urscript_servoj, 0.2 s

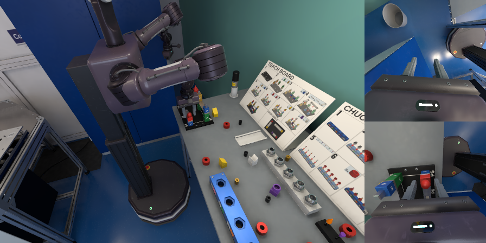R joints 107 23 -114 128 -67 2 101, 321 -58 95, 0 0 -100, -100 -2 0, 46. L joints 114 3 107 108 65 18 -48, 323 534 142, -1 0 -100, -43 -90 0, 46. Torso joints 793. Base. Camera 180 -795 707, 10 74 -66, 97 -22 -11
servoj([1.8680, 0.3953, -1.9828, 2.2267, -1.1701, 0.0344, 1.7627]) # right
rq_move(149) # right
servoj([1.9966, 0.0606, 1.8602, 1.8861, 1.1359, 0.3147, -0.8312]) # left
rq_move(149) # left
set_torso([0.793])
set_base([0.000, 0.000, 0.0000])

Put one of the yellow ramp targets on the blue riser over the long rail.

servoj([1.9327, 0.4581, -1.9311, 2.2715, -1.2125, 0.1173, 1.7571]) # right
servoj([1.9970, 0.0590, 1.8598, 1.8880, 1.1359, 0.3145, -0.8314]) # left
set_base([0.000, 0.000, 0.0003])
